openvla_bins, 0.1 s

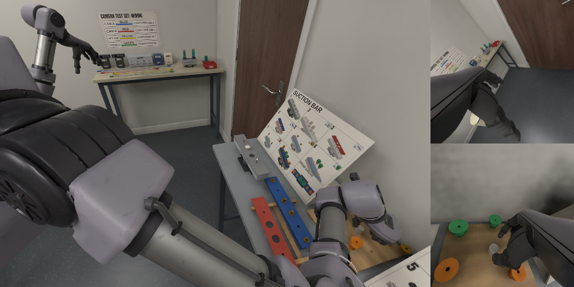R 458 253 602, 5 60 80, 95 23 -23, 21, tips 15 21 124, 23 71 125, 5 43 74, -11 40 66, -27 37 59. L -557 -338 873, -1 79 62, -35 58 -74, 96, tips 15 12 123, 26 -105 124, 5 -106 125, -16 -106 122, -40 -102 103. Base. Camera 623, 1 -79 -62

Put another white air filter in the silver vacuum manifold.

128 131 132 128 128 128 55 128 128 128 128 128 128 128 128 128 128 128 128 128 128 128 128 128 128 128 128 128 255 128 128 128 128 128 128 128 128 128 128 128 128 128 128 128 128 128 128
